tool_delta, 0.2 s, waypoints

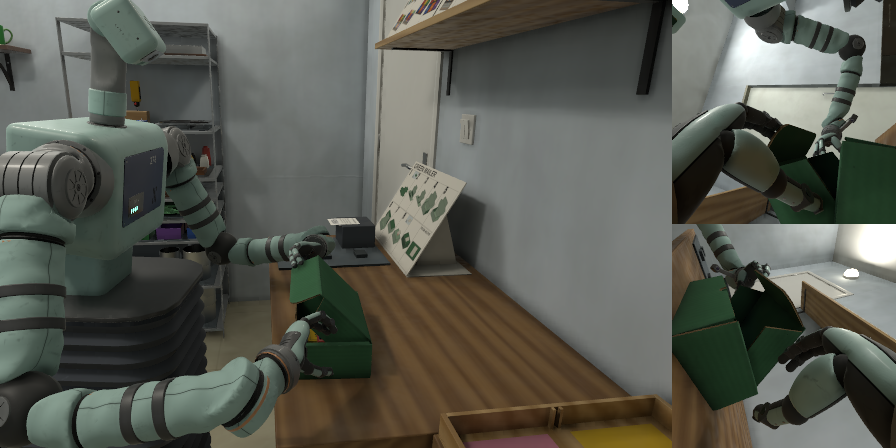R -7 388 648, 65 55 53, -1 -68 73, 51, tips 13 8 105, 18 72 106, 4 72 105. L -51 360 907, 30 35 -89, 56 69 46, 75, tips 13 4 105, 17 -85 105, 3 -82 105. Camera 1276, 0 27 96, 100 -2 0

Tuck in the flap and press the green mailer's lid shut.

R494508491506502511491t500506500i500498500m500499500 L500500500500500500499t500500500i501502501m500499500
